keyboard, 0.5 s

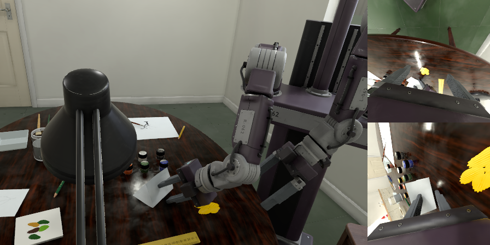R 0 512 601, -62 66 42, 55 75 -37, 39. L 254 457 577, -62 79 -2, 4 0 -100, 110. Camera 543, 4 43 90, 100 -9 0

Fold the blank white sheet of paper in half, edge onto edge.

R> d10 r18 s6 z36 L> s1
